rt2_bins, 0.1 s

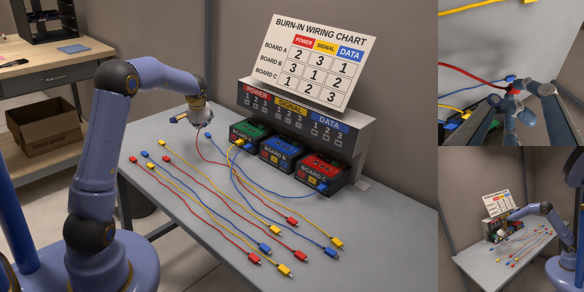R 601 257 944, 39 38 -84, 59 60 55, 23, tips 0 28 101, 14 4 144, -14 4 143. Base. Camera -133 -618 1569, 59 61 -53, 73 -68 3

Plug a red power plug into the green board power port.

0 128 117 127 128 127 115 241 128 128 128 128 128 128 128 128 128 128 128 128
